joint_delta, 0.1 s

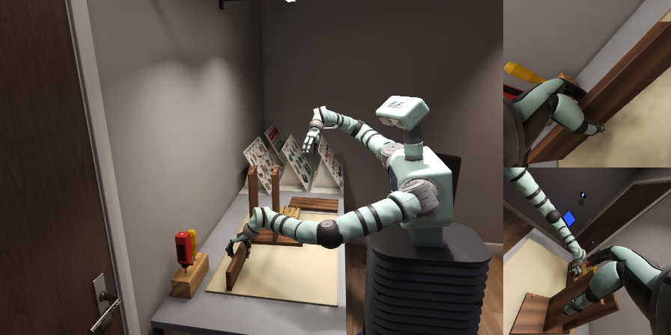R joints 85 85 -44 114 145 -66 0, 437 -149 392, 11 29 -95, 33 89 31, 81, tips 13 -11 103, 18 89 104, 3 89 106. L joints 71 38 -58 63 66 -67 61, 689 182 59, 0 0 -100, -100 1 0, 46, tips 13 -10 105, 18 -69 105, 4 -69 105. Torso joints 230. Base. Camera 349 1390 821, 21 -93 -31, -98 -21 -4

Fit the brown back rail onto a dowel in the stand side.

Rt500500501i500501500m500500500 L493492498489488515495499t500500500i500500500m500500500 B500500500
